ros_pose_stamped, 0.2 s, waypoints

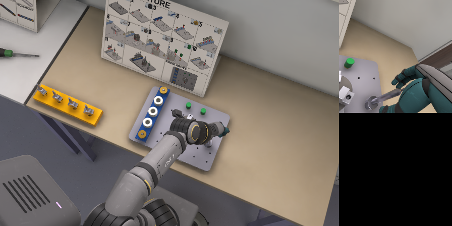R 370 -38 107, 0 1 -100, 73 -69 -1, 45, tips 12 11 104, 18 68 105, 4 68 105. Base. Camera 9 -63 1126, 34 16 -93, 44 -90 1
pose: {position: {x: 0.3705, y: -0.0381, z: 0.1068}, orientation: {x: -0.919, y: -0.395, z: -0.001, w: 0.004}}
gripper: {position: 0.0447}
thumb: {thumb_x: 0.0124, thumb_y: 0.0106, thumb_z: 0.1044}
index: {index_x: 0.0180, index_y: 0.0675, index_z: 0.1052}
middle: {middle_x: 0.0040, middle_y: 0.0682, middle_z: 0.1048}
base: {forward: 0.0000, left: 0.0000, turn_left: 0.000}

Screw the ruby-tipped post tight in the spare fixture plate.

pose: {position: {x: 0.3707, y: -0.0382, z: 0.1067}, orientation: {x: -0.795, y: -0.607, z: 0.000, w: -0.001}}
gripper: {position: 0.0449}
thumb: {thumb_x: 0.0124, thumb_y: 0.0105, thumb_z: 0.1044}
index: {index_x: 0.0181, index_y: 0.0677, index_z: 0.1053}
base: {forward: 0.0001, left: 0.0001, turn_left: 0.000}
